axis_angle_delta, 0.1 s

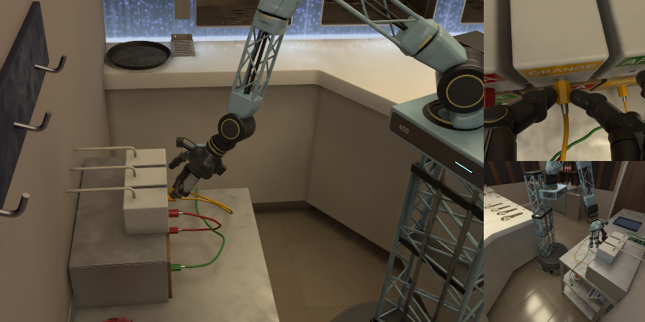R 688 -395 1068, 50 -34 -80, -56 -83 0, 14, tips 0 -21 176, 30 95 176, 0 16 177, -30 95 176. Base. Camera 1281 847 2105, -45 -69 -56, -85 52 4

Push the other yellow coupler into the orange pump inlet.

position: 1.0 -0.5 0.0; rotation: -0.83 -0.56 -0.03 0.3; gripper: 0.0; thumb: 0.0 2.5 -1.1; index: 0.0 0.0 0.0; middle: 0.0 -3.6 -1.9; ring: 0.0 0.0 0.0
